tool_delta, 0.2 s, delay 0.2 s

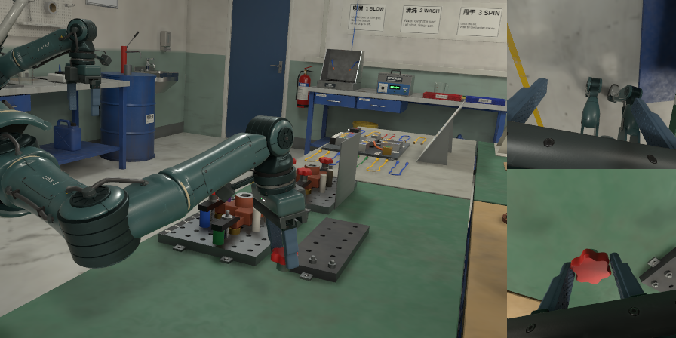R 75 343 811, 19 98 7, -38 0 92, 47. L -458 204 1416, 0 100 0, 73 0 -68, 110. Base. Camera 467, 2 24 97, 100 -7 0

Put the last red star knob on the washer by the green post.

R490590486494500473490 L500500500 B500500500
